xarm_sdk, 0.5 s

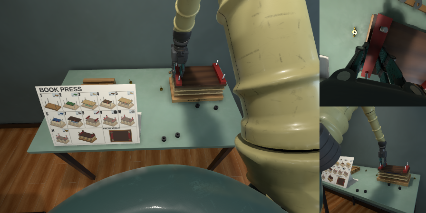R 772 -290 153, -1 0 -100, -19 -98 0, 29. Head -14 52. Camera 124 -19 722, 60 -15 -78, -25 -97 0
arm.set_servo_cartesian([772.4, -289.9, 153.1, 179.9, 0.3, -11.0])
arm.set_gripper_position(222)
head.move(-14.4, 51.7)

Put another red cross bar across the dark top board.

arm.set_servo_cartesian([772.9, -289.5, 152.1, 179.9, 0.3, -11.0])
arm.set_gripper_position(337)
